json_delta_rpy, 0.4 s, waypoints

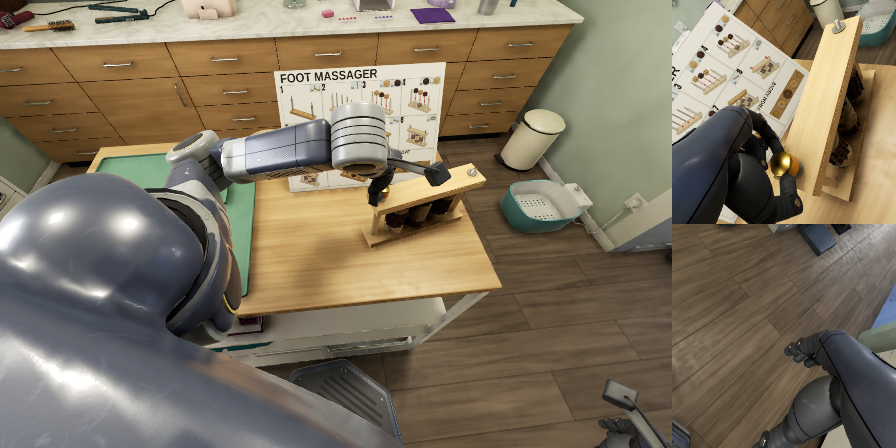R 277 -329 888, -17 12 -98, 80 -56 -21, 96, tips 15 -12 123, 21 106 124, 4 106 125, -13 107 122, -28 104 102. L 443 163 1030, 0 0 -100, -99 -12 0, 12, tips 17 -28 106, 17 -65 108, 6 -45 62, -10 -43 56, -22 -42 51. Base. Head 33 56. Camera 92 40 1445, 47 31 -83, 55 -83 0

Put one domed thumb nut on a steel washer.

{"right": {"position": {"x": -0.1, "y": 0.2, "z": 0.1}}, "left": {"position": {"x": 0.2, "y": -0.4, "z": -8.7}, "rotation": {"roll": -0.1, "pitch": -0.1, "yaw": 0.0}, "grip": 0.00, "thumb": {"thumb_x": -1.0, "thumb_y": -5.0, "thumb_z": -2.0}, "index": {"index_x": 1.3, "index_y": 7.2, "index_z": -3.0}, "middle": {"middle_x": 0.0, "middle_y": 0.0, "middle_z": -0.1}, "ring": {"ring_x": 0.2, "ring_y": 0.5, "ring_z": -0.1}, "little": {"little_x": 0.4, "little_y": 0.0, "little_z": 0.1}}, "base": {"forward": 0.1, "left": 0.0, "turn_left": 0.0}, "head": {"pan": -0.1, "tilt": 0.0}}
